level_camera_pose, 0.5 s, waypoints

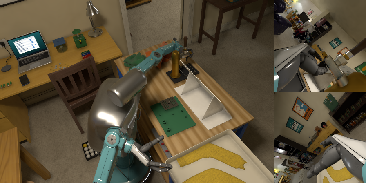R 21 814 407, 98 0 19, 19 29 -94, 96, tips 15 -12 123, 21 106 124, 4 106 125. L 262 1060 1300, -18 -16 -97, -98 -1 19, 16, tips 15 -25 125, 15 -69 125, 7 -43 74. Base. Camera 1223, -8 73 68, 99 11 0
R505704352598500519519529406096t500500500i500500500m500500500 L566765575482484403402499519016t500500500i500500500m500500500 B500500500

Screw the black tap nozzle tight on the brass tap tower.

L566765575491484402400500509004t500490498i500511498
